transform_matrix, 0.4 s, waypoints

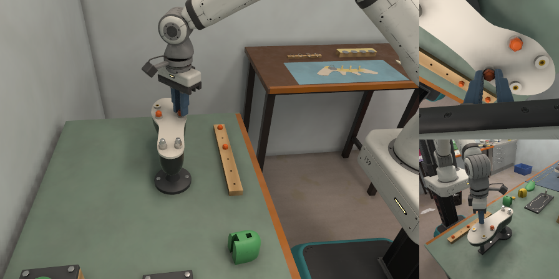R 665 -181 938, -1 0 -100, 70 -72 -1, 17. Camera 666 557 1404, -9 -79 -61, -100 9 2
matrix: 0.716 0.698 -0.010 0.665 0.698 -0.716 0.000 -0.181 -0.007 -0.007 -1.000 0.938; gripper: 0.017

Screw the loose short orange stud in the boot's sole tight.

matrix: 1.000 0.021 -0.004 0.665 0.021 -1.000 0.004 -0.181 -0.004 -0.004 -1.000 0.939; gripper: 0.000
